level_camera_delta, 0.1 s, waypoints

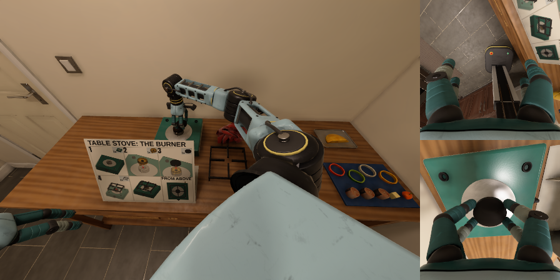R -153 521 555, 0 100 0, -15 0 -99, 43, tips 19 -30 131, 19 30 131, -19 30 131, -19 -30 131. L -349 354 13, 0 100 0, 62 0 79, 112, tips 19 66 131, 19 -66 131, -19 -66 131, -19 66 131. Base. Head -52 50. Camera 672, 0 77 64, 100 0 0

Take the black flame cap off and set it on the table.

R589494476500531500485t500504499i500491499m500491498r500508498 L501500500500500500500 B500500500 E502500
